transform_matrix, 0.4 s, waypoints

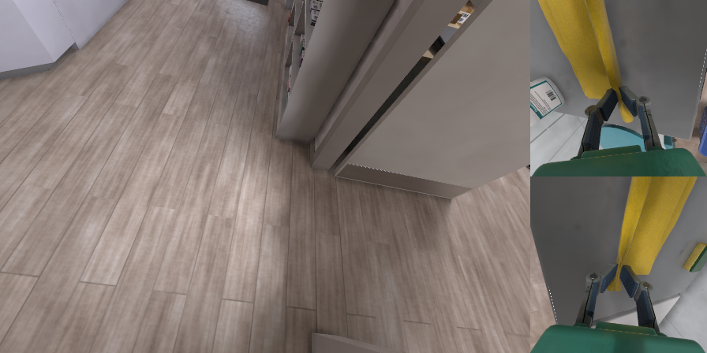R 430 -73 376, 41 2 -91, 91 5 41, 6. L 418 158 375, 41 2 -91, -91 -4 -41, 5. Base. Camera -3029 -1567 853, 7 53 -85, 97 17 19
right matrix: -0.050 0.909 0.413 0.430 0.999 0.046 0.020 -0.073 -0.001 0.414 -0.911 0.376; gripper: 0.006
left matrix: 0.048 -0.913 0.405 0.418 -0.999 -0.042 0.024 0.158 -0.005 -0.406 -0.914 0.375; gripper: 0.005
base: 0.000 0.000 0.000

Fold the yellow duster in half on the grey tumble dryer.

right matrix: -0.050 0.882 0.469 0.394 0.999 0.044 0.025 -0.074 0.002 0.470 -0.883 0.350
left matrix: 0.049 -0.883 0.467 0.382 -0.999 -0.041 0.027 0.156 -0.005 -0.467 -0.884 0.350; gripper: 0.000
